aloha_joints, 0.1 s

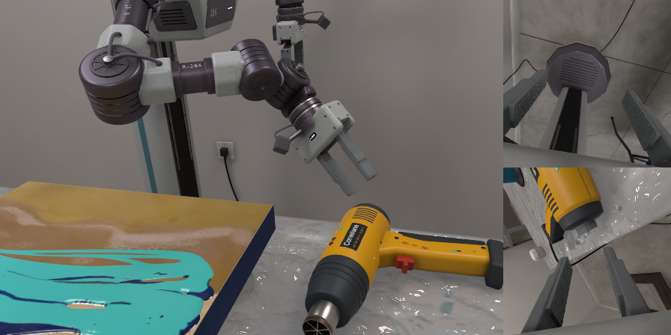R joints 17 59 -30 115 -40 -69 19, 533 -421 834, 66 -36 -66, -61 27 -75, 42. L joints 109 0 -106 133 -66 3 -139, 309 -1 921, 0 0 -100, 0 -100 0, 104. Torso joints 707. Camera 609 -1075 1169, -35 84 -41, 94 34 -9
[1.900, -0.001, -1.851, 2.319, -1.146, 0.058, -2.426, 1.00, 0.298, 1.029, -0.531, 2.000, -0.697, -1.202, 0.334, 0.41, 0.707]

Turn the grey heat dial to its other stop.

[1.900, -0.001, -1.851, 2.319, -1.146, 0.058, -2.426, 1.00, 0.439, 0.877, -0.633, 1.852, -0.725, -1.384, 0.189, 0.41, 0.707]
